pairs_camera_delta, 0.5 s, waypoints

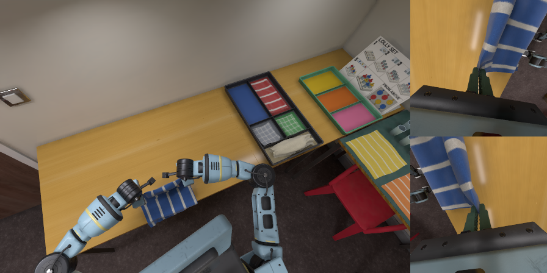R -101 201 1045, -10 34 93, -39 -88 28, 6. L -306 279 995, -10 34 93, 40 88 -28, 4. Base. Camera 1943, 4 -46 -89

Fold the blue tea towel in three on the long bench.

R: position x=-14 y=-14 z=+39 rotation rx=+0.0 ry=-0.1 rz=+0.0 grip=-2 | L: position x=-16 y=-15 z=+36 rotation rx=+0.0 ry=+0.1 rz=+0.0 grip=-2 | base forward=+1 left=+0 turn_left=+0.0
